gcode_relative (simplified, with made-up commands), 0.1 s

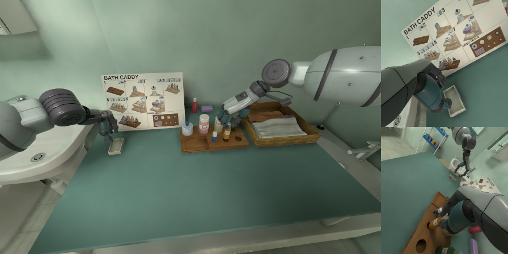R 683 -229 134, 15 0 -99, 0 100 0, 7, tips 22 44 153, 30 72 154, 6 70 155. L 721 308 86, -1 0 -100, -100 -7 1, 41, tips 22 -27 153, 30 -88 155, 5 -89 154. Base. Head -6 41. Camera 239 -9 527, 75 -7 -66, -10 -100 0

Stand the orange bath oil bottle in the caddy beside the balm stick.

T1 G91 G1 X0.2 Y-0.1 Z-1.6 A0.0 B0.0 C0.0 S0.0
T2 G91 G1 X0.0 Y0.0 Z0.0 A0.0 B0.0 C0.0 S41.1
